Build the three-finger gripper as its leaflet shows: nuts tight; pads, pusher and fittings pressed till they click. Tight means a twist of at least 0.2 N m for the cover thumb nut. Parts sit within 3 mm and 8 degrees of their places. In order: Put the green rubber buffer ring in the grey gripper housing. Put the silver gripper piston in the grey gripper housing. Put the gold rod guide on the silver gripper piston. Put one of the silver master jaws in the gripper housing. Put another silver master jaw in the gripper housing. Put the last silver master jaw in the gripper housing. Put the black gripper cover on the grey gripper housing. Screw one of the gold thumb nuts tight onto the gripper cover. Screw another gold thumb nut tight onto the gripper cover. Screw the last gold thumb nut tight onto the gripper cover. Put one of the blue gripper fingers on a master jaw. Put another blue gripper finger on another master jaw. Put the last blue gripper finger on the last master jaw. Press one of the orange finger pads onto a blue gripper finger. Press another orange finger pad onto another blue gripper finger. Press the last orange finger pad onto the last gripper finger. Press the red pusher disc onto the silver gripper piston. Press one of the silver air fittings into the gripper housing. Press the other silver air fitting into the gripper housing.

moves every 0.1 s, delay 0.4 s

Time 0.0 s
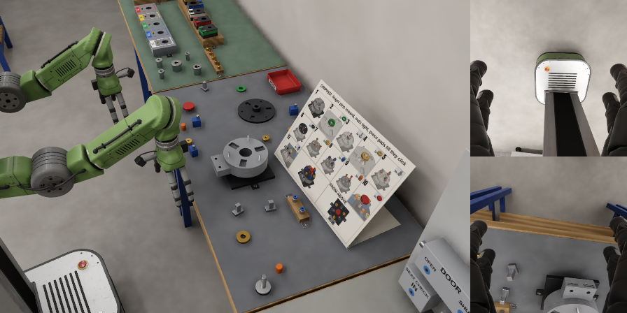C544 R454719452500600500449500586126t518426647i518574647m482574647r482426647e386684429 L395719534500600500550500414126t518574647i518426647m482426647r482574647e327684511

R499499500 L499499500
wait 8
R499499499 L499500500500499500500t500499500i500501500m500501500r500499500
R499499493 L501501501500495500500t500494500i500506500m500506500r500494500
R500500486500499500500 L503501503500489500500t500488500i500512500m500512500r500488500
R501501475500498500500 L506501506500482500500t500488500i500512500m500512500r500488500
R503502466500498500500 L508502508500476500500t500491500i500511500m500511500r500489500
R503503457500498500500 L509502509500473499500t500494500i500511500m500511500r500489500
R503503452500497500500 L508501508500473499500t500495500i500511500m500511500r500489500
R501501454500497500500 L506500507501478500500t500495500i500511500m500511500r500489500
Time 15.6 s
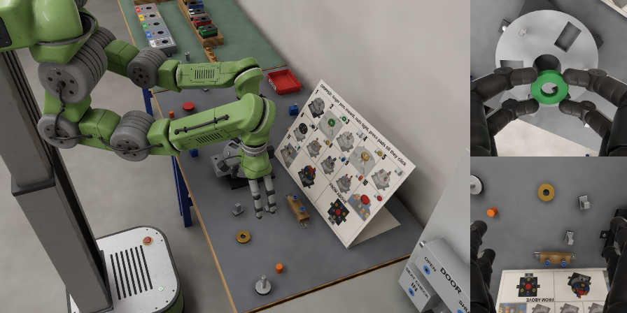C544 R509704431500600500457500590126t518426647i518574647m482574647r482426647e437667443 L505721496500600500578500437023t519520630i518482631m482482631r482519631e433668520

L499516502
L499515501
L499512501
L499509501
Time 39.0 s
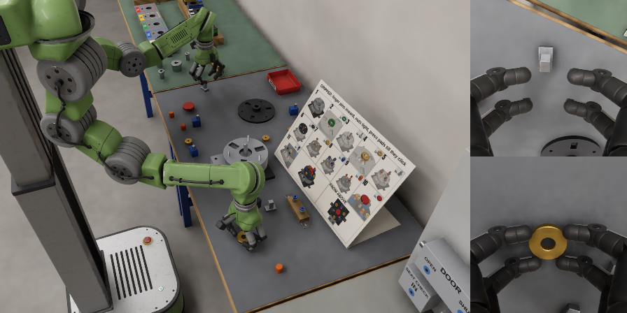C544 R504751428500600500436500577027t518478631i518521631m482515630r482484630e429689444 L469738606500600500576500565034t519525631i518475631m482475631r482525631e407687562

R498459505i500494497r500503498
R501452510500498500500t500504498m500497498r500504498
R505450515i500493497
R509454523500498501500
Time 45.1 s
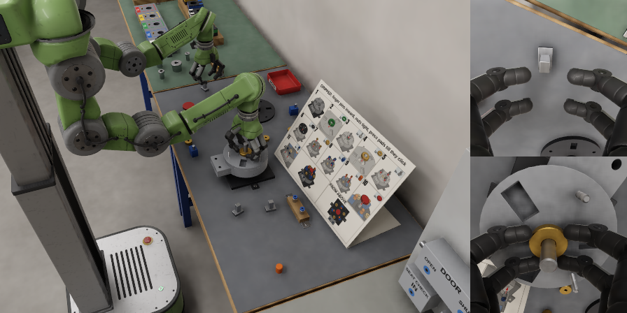C544 R506733497498600499423499564029t519477630i518522631m482516631r482484630e439683462 L469738606500600499576500565034t519525631i518475631m482475631r482525631e407687562

Ri500499500m500506500
Rt500501500
hold
Rr500500501
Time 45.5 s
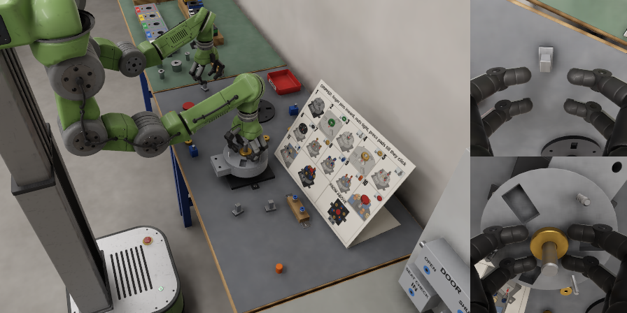C544 R506733496498600499423499564036t519474630i518526631m482523631r482478630e439683462 L469738606500600500576500565034t519525631i518475631m482475631r482525631e407687562

Rm500499500
Rm500498500
R499498499m500497500
R498494499501500498500m500497500
R498492499
R498491499
R500493499500500499500
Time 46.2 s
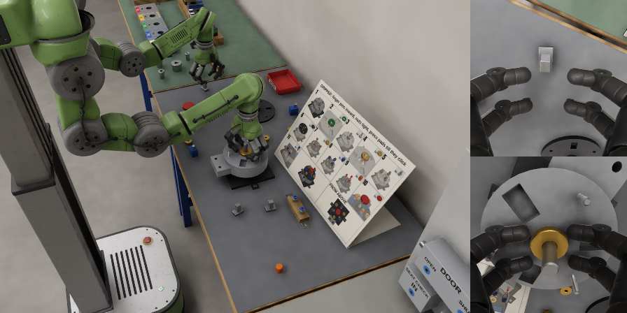C544 R506733496498600500423499564034t519475630i518525631m482528630r482475631e439683462 L469738606500600500576500565034t519525631i518475631m482475631r482525631e407686562

hold
hold
hold
R499499499t500505500i500494500m500495500r500506499
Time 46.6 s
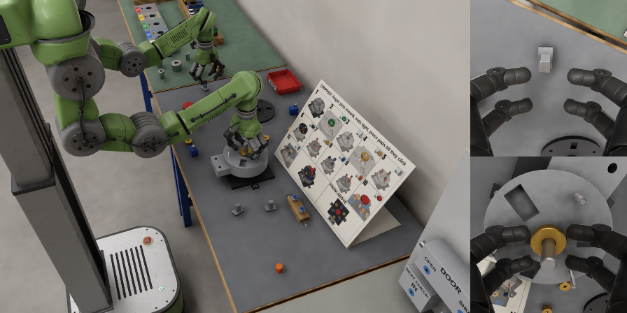C544 R505730496500600501423499564034t519475630i518525631m482525630r482475631e438682462 L469738606500600499576500565034t519525631i518475631m482475631r482525631e407687562

Rt500511500i500489500m500489500r500512499
Rt500511500i500488500m500488500r500512500
Rt500509500i500495500m500495500r500505500
Rt500499500i500495500m500495500r500504500
Rt500499500
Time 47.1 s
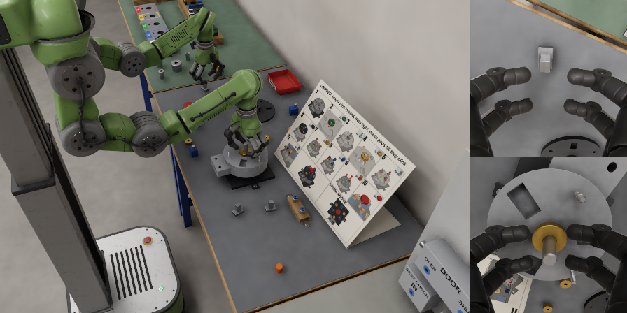C544 R506729496500600500423500564032t519476630i518524631m482524630r482476631e438682462 L469738606500600499576500565034t519525631i518475631m482475631r482525631e407686562

Rt500501500
Rt500500499i500498499m500499499r500502499
Rt500503499i500495498m500495498r500505498
Rt499500500i500499500m500499500r500501500
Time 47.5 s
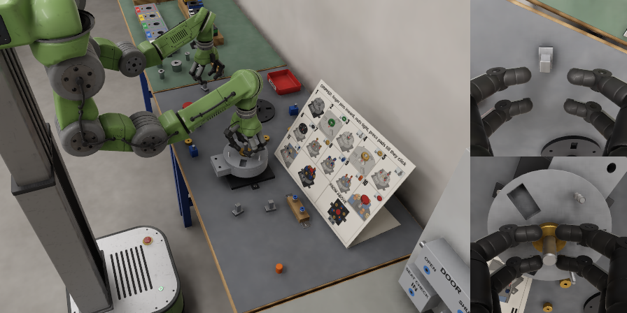C544 R506729496500600500423500564011t519487630i518514631m482515630r482486631e438682462 L469738606500600500576500565034t519525631i518475631m482475631r482525631e407687562

Rt500503499i500496498m500496498r500504498
Rt500501501i500503501m500502501r500498501
hold
hold
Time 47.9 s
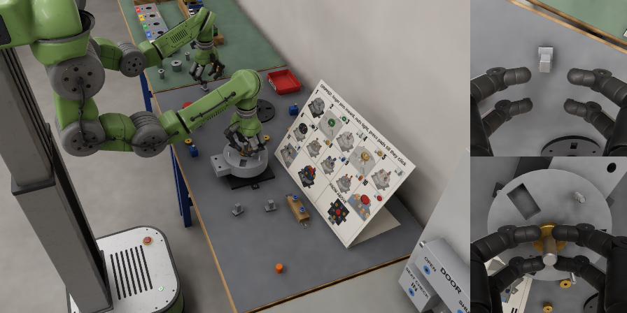C544 R506729496500600500423500564007t519487630i518510630m482510629r482490629e438682462 L469738606500600500576500565034t519525631i518475631m482475631r482525631e407686562

R499501499500500501500
R500502499499500502500
R500503500499500502500
R500504500
R500505499500500501500
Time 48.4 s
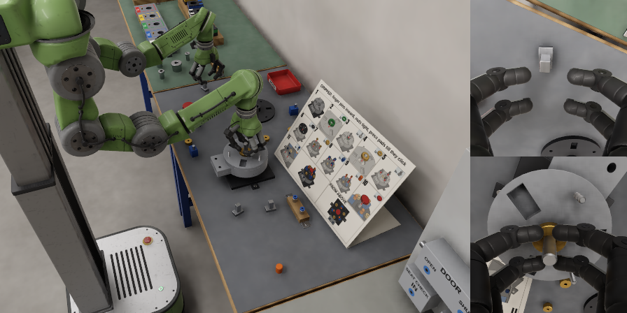C544 R506729496500600500423500564007t518488631i518511630m482511630r482489630e438682462 L469738606500600500576500565034t519525631i518475631m482475631r482525631e407687562

R500504499
R499504499
R498504500
R498501499
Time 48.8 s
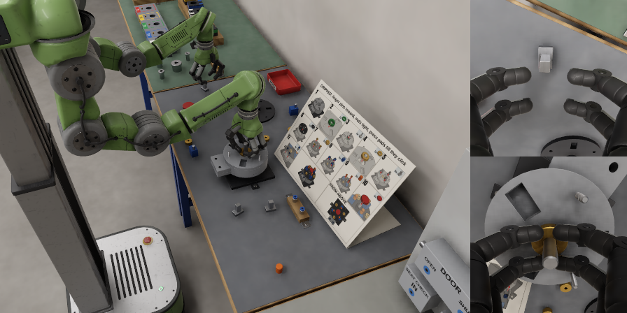C544 R506731496498600499423499564008t518488631i518512630m482512630r482488630e439682462 L469738606500600500576500565034t519525631i518475631m482475631r482525631e407687562

R499497499
R500496499
R500495499
R499496499
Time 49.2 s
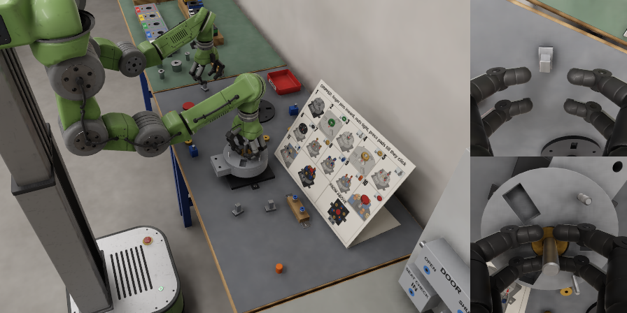C544 R506733496497600499423499564008t518488631i518512630m482512630r482488630e440683462 L469738606500600500576500565034t519525631i518475631m482475631r482525631e407687562

R499496499
R499497500
hold
hold
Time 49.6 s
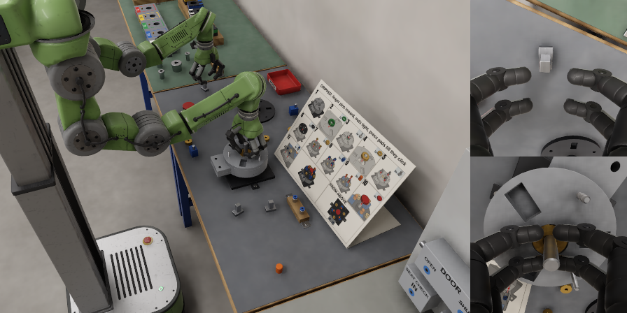C544 R506731496498600499423499564008t518488631i518512630m482512630r482488630e440682462 L469738606500600499576500565034t519525631i518475631m482475631r482525631e407687562

hold
Rt500495500i500505500m500506500r500494500
Rt500489501i500511500m500511500r500489500
Rt500488500i500512500m500512500r500488500
hold
Rt500496500
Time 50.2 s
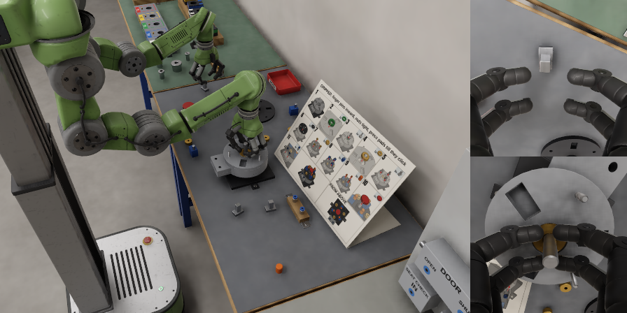C544 R506731496497600499423499564008t518488631i518512630m482512630r482488630e440682463 L469738606500600500576500565034t519525631i518475631m482475631r482525631e407687562

Rt500499500
hold
hold
hold
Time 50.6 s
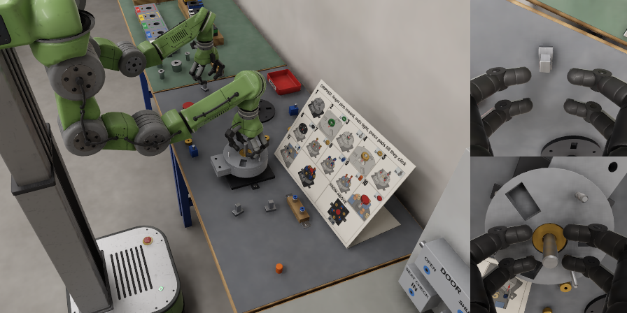C544 R506731496497600499423499564030t518476631i518523631m482523630r482477630e440682463 L469738606500600500576500565034t519525631i518475631m482475631r482525631e407687562

hold
R498493499501500498500
R498485498501500497500
R500475492501501498500
R504471484500503499500
R509476470500506500500
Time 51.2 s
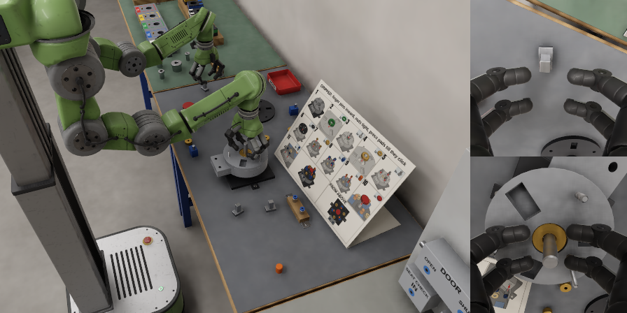C544 R506731496498600499423499564033t518475631i518525631m482524630r482476630e440682463 L469738606500600500576500565034t519525631i518475631m482475631r482525631e407687562

R512486456500507501500
R509493447500508501500
R502497445500509500500
R492499447499509500500
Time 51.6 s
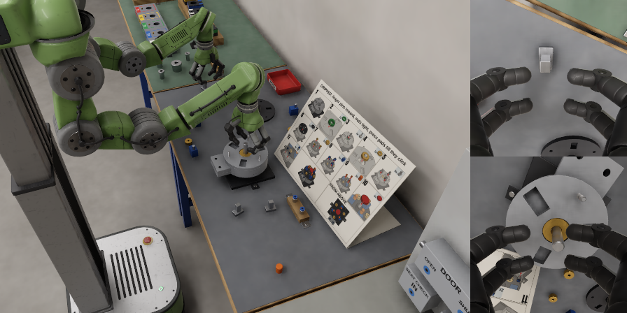C544 R507721492501600501425500566033t518475631i518525631m482524630r482476630e439679461 L469738606500600499576500565034t519525631i518475631m482475631r482525631e407686562

R485504451499508500500
R482517458499507500500
R483530467499507500500
R489537478499505500500
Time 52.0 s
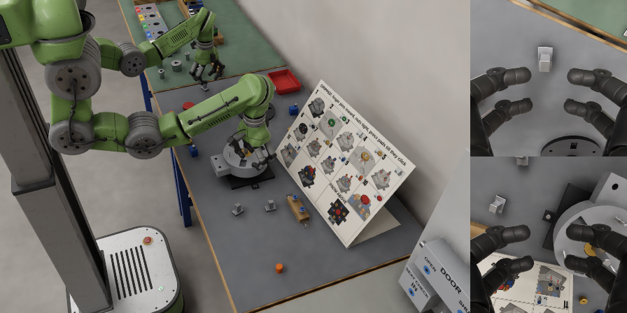C544 R511718474500600501432499573033t518475631i518525631m482524630r482476630e438677455 L469738606500600499576500565034t519525631i518475631m482475631r482525631e407686562

R496536488499503500500
R499529495
R498520498500501500500
R498509500
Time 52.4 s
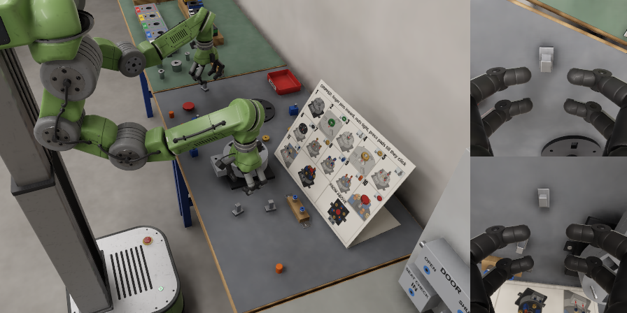C544 R505724456500600501440499580033t518475631i518525631m482524630r482476630e430682449 L469738606500600499576500565034t519525631i518475631m482475631r482525631e407686562

R498502500
hold
hold
R500504500t500504500i500497500m500497500r500503500
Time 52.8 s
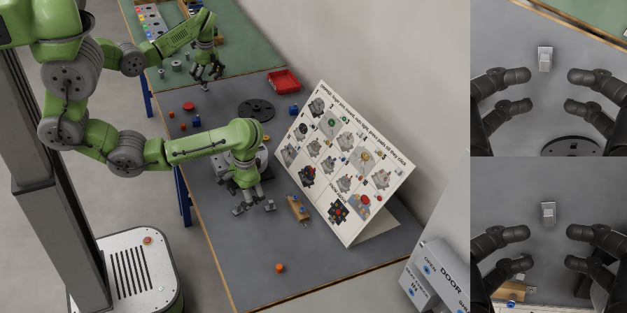C544 R504738453500600501443499582033t518475631i518525631m482524630r482476630e428687448 L469738606500600500576500565034t519525631i518475631m482475631r482525631e407686562

R500509500500499500500t500502500i500498500m500499500r500501500
R500514499t500504498i500495498m500495498r500505498
R500517499t500502500i500497500m500497500r500503500
R500515499t500501499i500497499m500497499r500503499
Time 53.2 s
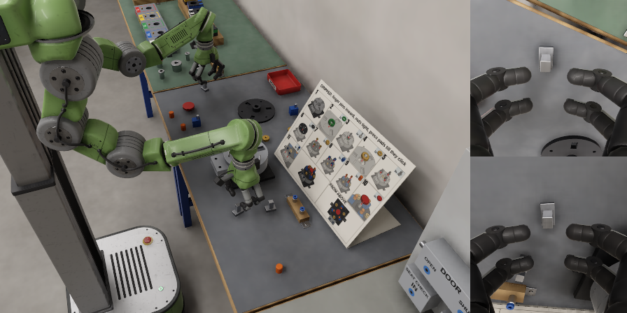C544 R503738453500600501443500582033t518475631i518525631m482524630r482476630e427688448 L469738606500600500576500565034t519525631i518475631m482475631r482525631e407686562

R500510499t500500501i500499501m500499501r500500501
R499505499t500500499i500498500m500498500r500502500
Rt500503499i500494498m500494498r500506498
Rt500501500i500499500m500499500r500501500
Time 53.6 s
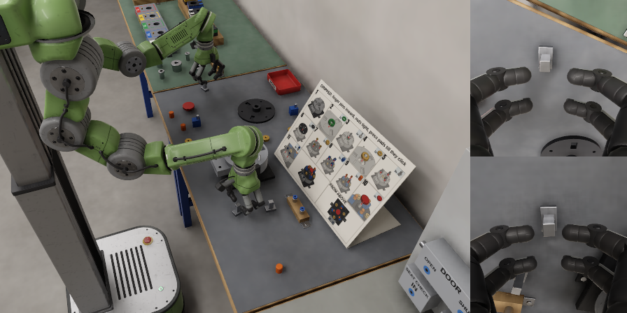C544 R504744453500600501442499582025t518479630i518520630m482520630r482480630e427690448 L469738606500600500576500565034t519525631i518475631m482475631r482525631e407686562

Ri500502501m500502501r500499501
Rt500501501i500499502m500500502r500500502
Rt500504501i500496501m500496501r500504501
Rt500505500
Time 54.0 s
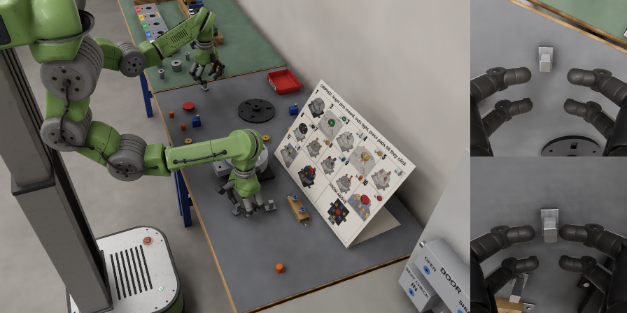C544 R504746453500600501442499582022t518480630i518518630m482518630r482481630e427691448 L469738606500600500576500565034t519525631i518475631m482475631r482525631e407686562

Rt500505500i500495500m500495500r500505500
Rt500504500i500495500m500495500r500505500
Rt500503500i500495500m500495500r500505500
Rt500501500i500499500m500495500r500505500
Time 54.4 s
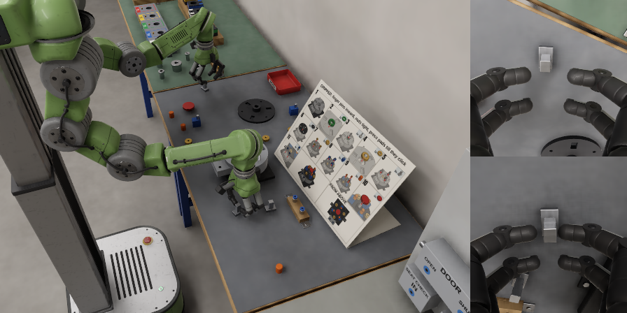C544 R504746453500600501442500582019t518482631i518517631m482517631r482483631e427691448 L469738606500600500576500565034t519525631i518475631m482475631r482525631e407686562

Rt500498500i500500499m500495500r500505500
Rm500495500r500505500
Rt500501500i500498499m500499500r500501500
Rt500504499i500495498m500498498r500502498
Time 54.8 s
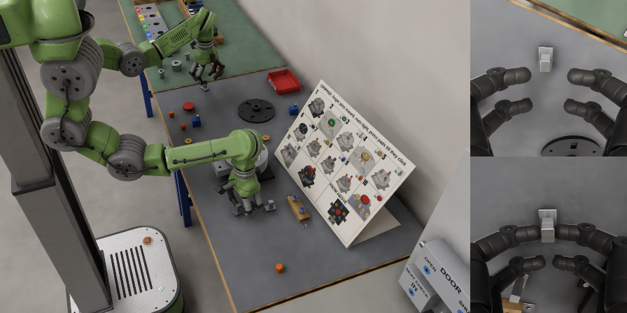C544 R504746453500600501442500582009t518487631i518512632m482511631r482489631e427691448 L469738606500600500576500565034t519525631i518475631m482475631r482525631e407686562

Rt500507497i500491496m500494496r500506496
Rt500507496i500490495m500492495r500507495
R499499499m500493496
R499494498i500490495m500493496r500507496
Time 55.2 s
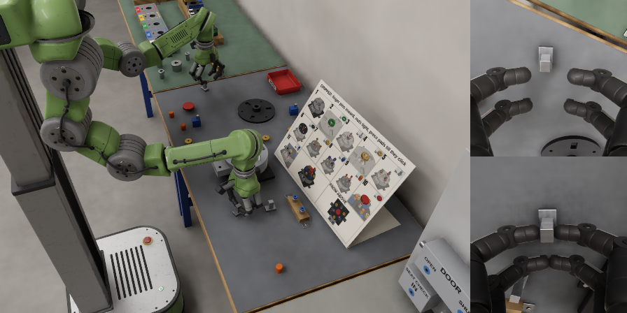C544 R504746453500600501442500582011t518485631i518513631m482507631r482493631e427691448 L469738606500600500576500565034t519525631i518475631m482475631r482525631e407686562

R500488498t500506497
R500479499e503489500 Le501501500
R501471501
R503460507500502500500
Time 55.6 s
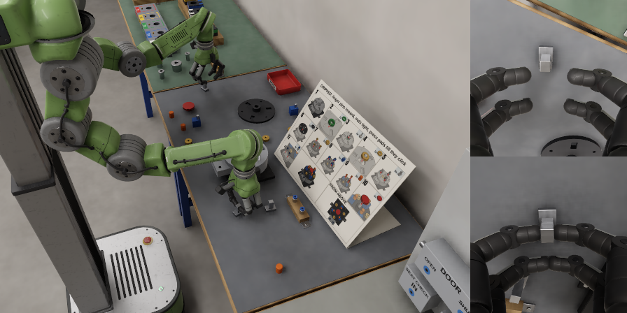C544 R504746453500600501442500582007t518488630i518511630m482506629r482494629e427691448 L469738606500600500576500565034t519525631i518475631m482475631r482525631e407686562

R505454514500503500500
R509454524500504500500
R512460532500505500500
R515470541500506501500
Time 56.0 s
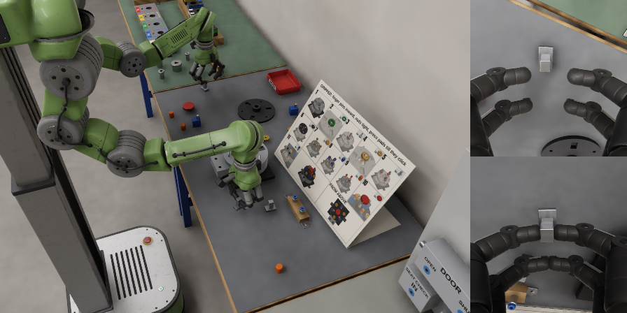C544 R504737453500600501443500582007t518488631i518511631m482506629r482494629e428687448 L469738606500600500576500565034t519525631i518475631m482475631r482525631e407687562

R517481547500506501500e526482517 Le501501500
R517491552500507500500e526488520
R516497554501507499500e525496522 Le500499500
R515503553501507499500e524499524
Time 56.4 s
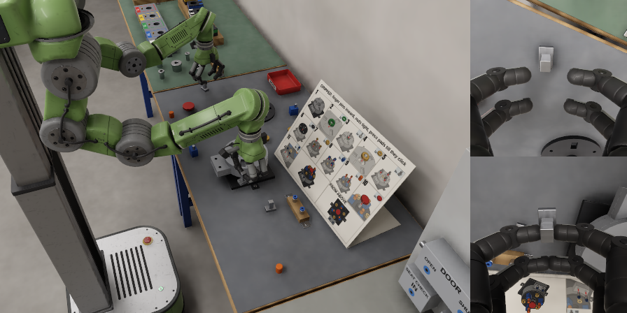C544 R509719463501600500448500585007t518488631i518511631m482506629r482494629e434680451 L469738606500600500576500565034t519525631i518475631m482475631r482525631e407687562

R516506550501507499500e525499524 Le501498501
R514512542501506500500
R512516532501504499500
R507519517501502499500
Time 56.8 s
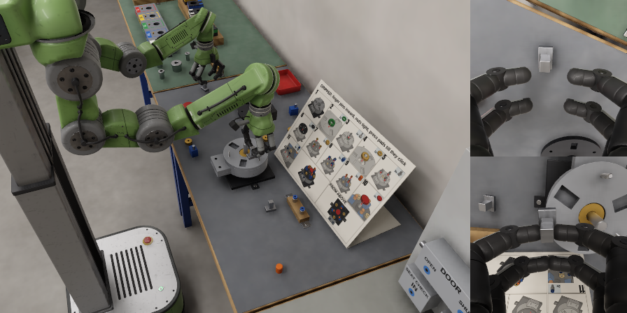C544 R516716485500600500457500590007t518488631i518511631m482506629r482494629e444675459 L469738606500600500576500565034t519525631i518475631m482475631r482525631e407687562

R502517506501501499500
R499510500
R499503498
hold
